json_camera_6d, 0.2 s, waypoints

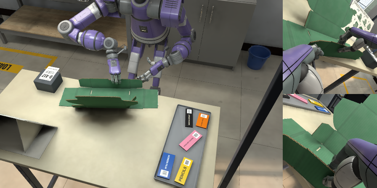R -136 -74 1499, 4 77 64, 15 62 -77, 0, tips 16 40 124, 21 53 126, 4 51 125, -12 48 121. L 1 -161 1572, -86 -7 51, 36 -79 49, 96, tips 15 36 106, 21 -130 107, 4 -131 108, -13 -131 104. Base. Camera 1916, -2 -67 -74
{"right": {"position": [-0.136, -0.074, 1.499], "rotation": [0.987, -0.129, 0.094, 0.154, 0.624, -0.766], "gripper": 0.000, "thumb": [0.016, 0.040, 0.124], "index": [0.021, 0.053, 0.126], "middle": [0.004, 0.051, 0.125], "ring": [-0.012, 0.048, 0.121]}, "left": {"position": [0.001, -0.161, 1.572], "rotation": [-0.367, -0.603, -0.709, 0.356, -0.795, 0.492], "gripper": 0.096, "thumb": [0.015, 0.036, 0.106], "index": [0.021, -0.130, 0.107], "middle": [0.004, -0.131, 0.108], "ring": [-0.013, -0.131, 0.104]}, "base": [0.000, 0.000, 0.000]}

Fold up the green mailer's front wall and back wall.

{"right": {"position": [-0.136, -0.072, 1.501], "rotation": [0.987, -0.129, 0.094, 0.154, 0.626, -0.765], "gripper": 0.000, "thumb": [0.016, 0.068, 0.109], "index": [0.019, 0.031, 0.115], "middle": [0.005, 0.044, 0.121], "ring": [-0.012, 0.047, 0.120]}, "left": {"position": [0.008, -0.147, 1.559], "rotation": [-0.361, -0.598, -0.715, 0.365, -0.797, 0.482], "gripper": 0.096, "thumb": [0.016, 0.037, 0.106], "index": [0.021, -0.130, 0.107], "middle": [0.004, -0.130, 0.108], "ring": [-0.013, -0.131, 0.105]}, "base": [0.000, 0.000, 0.000]}
